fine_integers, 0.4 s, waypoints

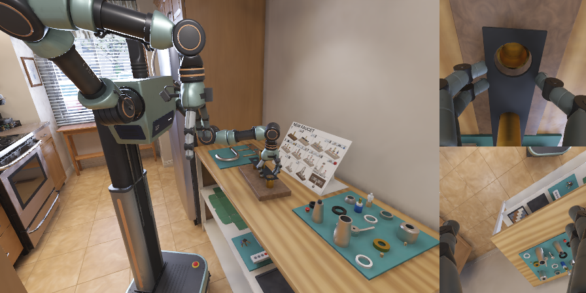R 380 -367 1314, 0 0 -100, 0 100 0, 126, tips 0 -75 146, 12 74 147, -12 74 147. L 595 126 958, -4 10 -99, -93 -38 0, 54, tips 0 35 145, 12 -36 146, -12 -36 146. Base. Camera 524 -860 1498, -16 92 -37, 99 16 -5
37996,-36696,131401,5,-31394,-29,12610,0,-7489,14559,1152,7362,14674,-1151,7362,14674,59543,12590,95775,-25595,17192,1398,5403,0,3481,14523,1151,-3622,14626,-1152,-3643,14631,0,0,0

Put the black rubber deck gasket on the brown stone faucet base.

37966,-36673,131412,5,-31390,-13,12610,0,-7487,14560,1151,7360,14675,-1152,7360,14675,59482,12494,95098,-25595,17178,1411,3925,0,1291,13945,1151,-1682,14249,-1151,-1813,14247,-1,-8,0
